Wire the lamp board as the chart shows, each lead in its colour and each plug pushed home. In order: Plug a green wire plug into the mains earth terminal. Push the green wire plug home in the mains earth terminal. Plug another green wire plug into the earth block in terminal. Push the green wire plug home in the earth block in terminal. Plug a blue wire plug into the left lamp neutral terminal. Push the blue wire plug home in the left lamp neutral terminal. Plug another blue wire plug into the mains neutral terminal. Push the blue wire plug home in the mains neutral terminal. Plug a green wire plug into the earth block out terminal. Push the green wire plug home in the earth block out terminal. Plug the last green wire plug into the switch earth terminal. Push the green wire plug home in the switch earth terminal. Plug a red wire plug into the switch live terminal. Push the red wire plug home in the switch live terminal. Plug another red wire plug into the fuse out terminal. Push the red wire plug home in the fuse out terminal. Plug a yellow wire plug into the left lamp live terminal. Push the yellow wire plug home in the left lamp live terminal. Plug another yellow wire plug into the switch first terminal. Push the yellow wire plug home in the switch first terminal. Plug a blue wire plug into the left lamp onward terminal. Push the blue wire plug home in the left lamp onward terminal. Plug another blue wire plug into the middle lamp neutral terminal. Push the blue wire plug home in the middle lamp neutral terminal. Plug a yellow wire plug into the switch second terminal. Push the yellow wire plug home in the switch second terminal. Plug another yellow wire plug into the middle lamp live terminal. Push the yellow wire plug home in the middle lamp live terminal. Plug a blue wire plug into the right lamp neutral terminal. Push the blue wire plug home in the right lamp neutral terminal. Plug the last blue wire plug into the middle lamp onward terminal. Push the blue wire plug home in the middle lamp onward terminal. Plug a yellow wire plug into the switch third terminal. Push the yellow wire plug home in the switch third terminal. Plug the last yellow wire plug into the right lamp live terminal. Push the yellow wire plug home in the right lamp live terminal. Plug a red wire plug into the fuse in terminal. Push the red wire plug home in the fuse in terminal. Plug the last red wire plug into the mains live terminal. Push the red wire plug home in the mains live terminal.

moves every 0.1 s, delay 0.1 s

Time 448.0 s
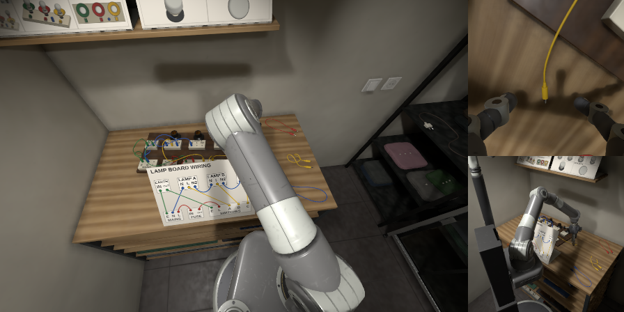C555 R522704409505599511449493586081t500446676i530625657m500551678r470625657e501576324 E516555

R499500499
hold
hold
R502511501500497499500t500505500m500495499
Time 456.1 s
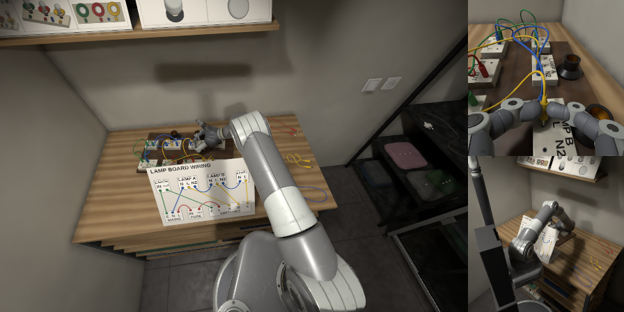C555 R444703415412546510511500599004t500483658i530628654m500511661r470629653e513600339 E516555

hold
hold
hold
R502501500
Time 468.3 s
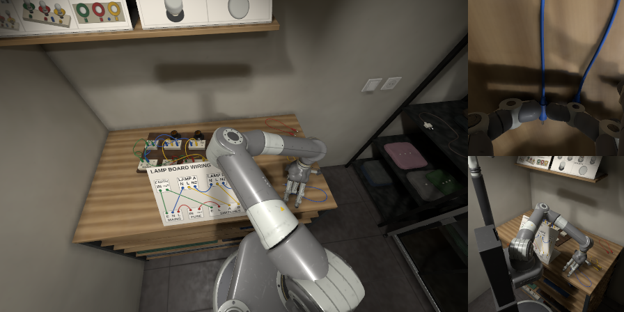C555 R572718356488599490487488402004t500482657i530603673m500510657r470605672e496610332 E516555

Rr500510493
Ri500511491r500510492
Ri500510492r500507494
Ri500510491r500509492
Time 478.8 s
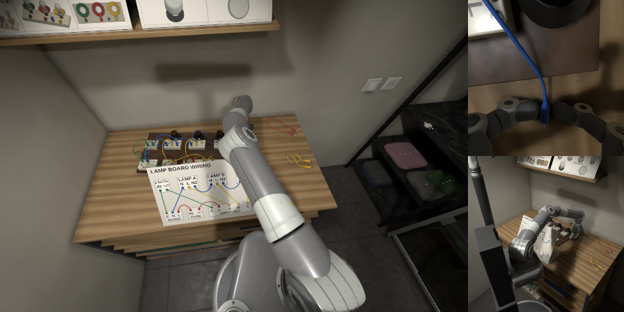C555 R511719429500600500517500598012t500481658i530625657m500517660r470624657e505613338 E516555

Rt500504500m500495500
Rt500499500m500499500
Rt500503497i500497503m500493496r500497503
Rt500508494i500493506m500486491r500493506
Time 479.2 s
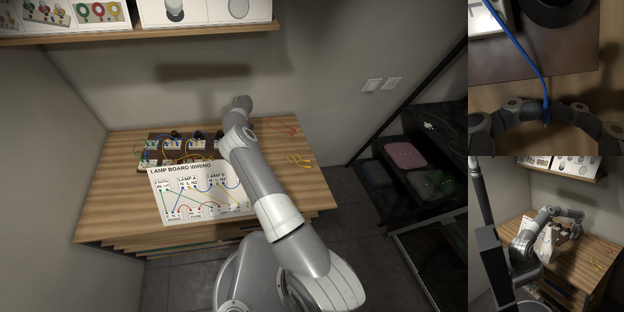C555 R511719429500600500517500598009t500482658i530625657m500515660r470624657e505613338 E516555

Rt500512492i500493506m500481488r500493506
Rt500511494i500492506m500483490r500492506
Rt500511494i500492506m500482490r500492506
Ri500492506r500492506
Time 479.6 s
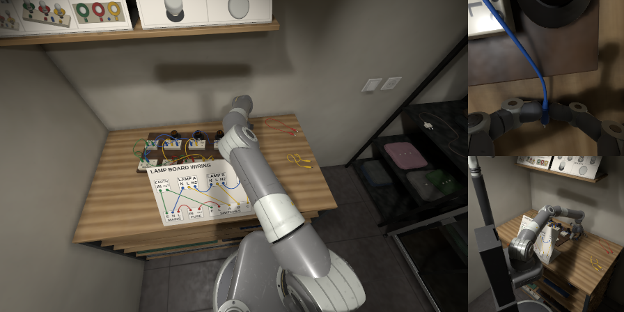C555 R511719429500600500517500598005t500484656i530618663m500512658r470617663e505613338 E516555

Ri500492506r500492505
Rt500511494i500492505r500492505
Ri500507494r500507494
Ri500511491r500511491
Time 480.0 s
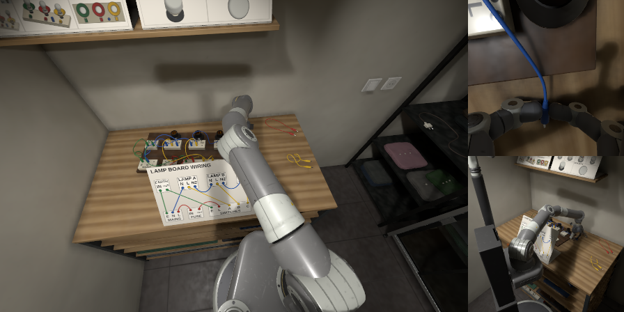C555 R511719429501600501517499598005t500484657i530613666m500512659r470612666e504612337 E516555

R500502498i500511491r500511491
Ri500508493r500508494
Rr500502499
Ri500501499r500501500
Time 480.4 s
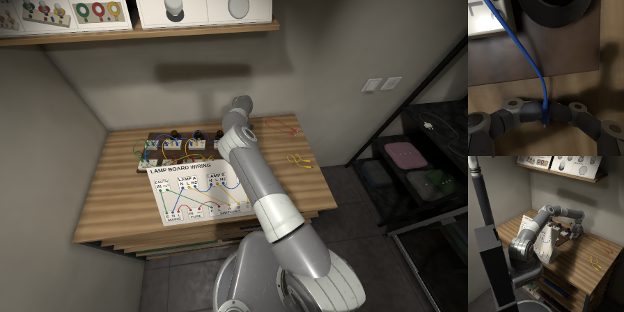C555 R511719429500600500517500598005t500484657i530625656m500512659r470625656e504612337 E516555

Rr500501500
hold
hold
hold
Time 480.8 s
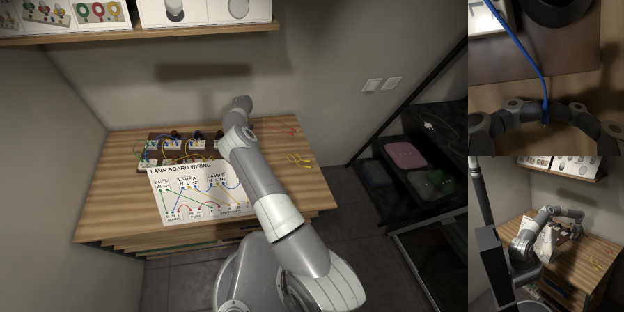C555 R511719429500600500517500598005t500484657i530625656m500512659r470625657e504612338 E516555

R500488500t500508496i500498502m500487493r500498502
R498476499500500501500
R494469497501502502500i500499501e492477493
R490468493501504504500e489474490
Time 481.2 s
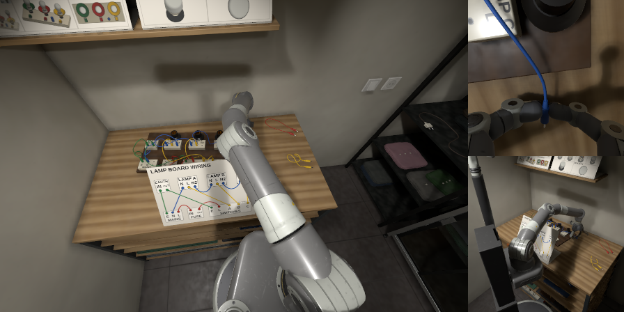C555 R510711428499600501519500598005t500484657i530624658m500513659r470624658e502606336 E516555

R484463489501507508500i500501499r500501500e489465486
R482458486502509510500
R481453485503511512500
R480452484504512513500
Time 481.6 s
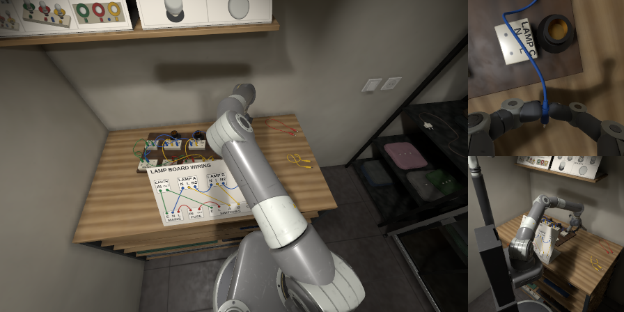C555 R503696424487599505529499596005t500484657i530624657m500512659r470624658e499593331 E516555

R481452484504512513500e496453472
R481452484505512513500e496457470
R479453485505511512500
R478453486505510510500
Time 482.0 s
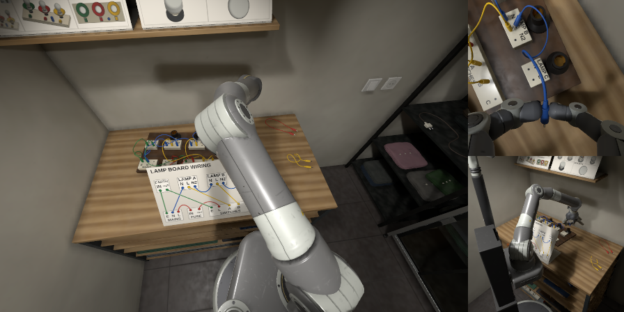C555 R494674417469594517547499588005t500484657i530625657m500512659r470622659e497571318 E516555

R477453486504509508500
R476453486503507506500
R476453486502507504500e495475465
R477453486502508503500e494479464
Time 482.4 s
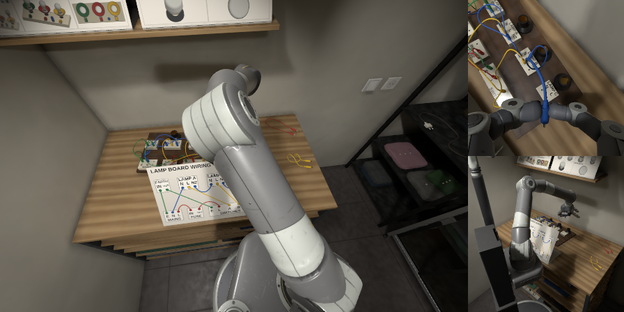C555 R482650410462588528560500580005t500484657i530625657m500512659r470622659e496553299 E516555

R475453486503508504500e496480463
R474454487503509504500
R476455488503509504500
R479457489503509503500
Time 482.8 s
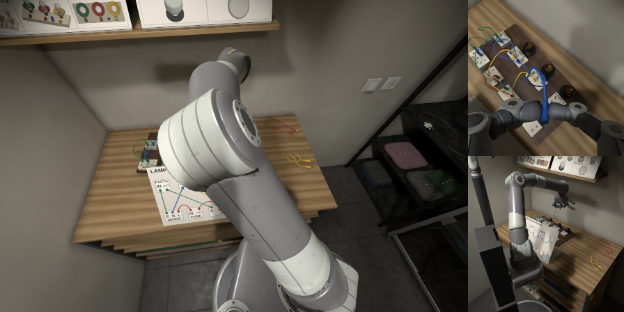C555 R472632405461585537569500572005t500484657i530625657m500512659r470622659e495546287 E516555

R486455493503508503500
R493453496504508503500e501491476
R500454498503507503500e502492480
R505457499502505502500
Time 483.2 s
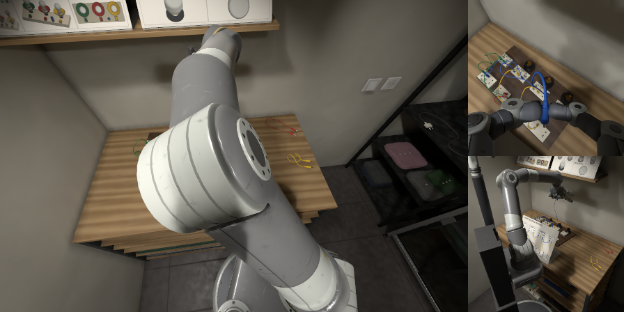C555 R467612402463580546578500563005t500484657i530625657m500512659r470622659e495541273 E516555

R515465501501503501500
R525476501
R538487500500498499500
R548494499499497499500
